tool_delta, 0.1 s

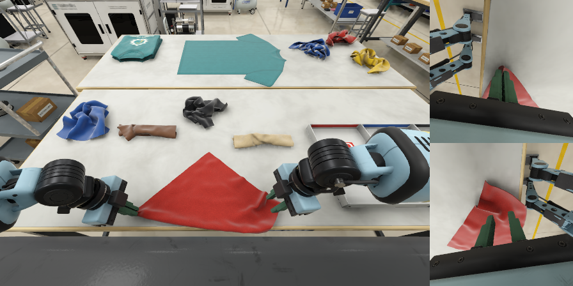R 163 469 155, -26 97 -3, 16 1 -99, 26. L -241 510 145, 31 95 0, 0 0 100, 2. Base. Head 0 52. Camera 1361, 0 79 62, 100 0 0

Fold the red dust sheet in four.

R497488487496503484500 L500500500500500500498 B500500500 E500500
